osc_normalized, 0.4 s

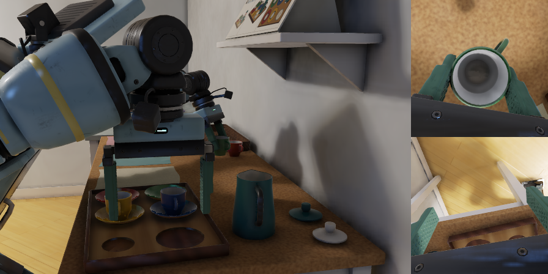R 392 -530 181, 0 0 -100, -100 0 0, 110. L 636 151 107, 33 -26 -91, -63 -78 -1, 58. Base. Camera 352 -1037 378, 19 96 -20, 98 -20 0

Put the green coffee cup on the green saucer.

[0.000, 0.000, 0.000, 0.000, 0.000, 0.000, -1.00, -0.393, -0.369, 0.006, -0.005, -0.009, -0.209, 0.04, 0.000, 0.000, 0.000]
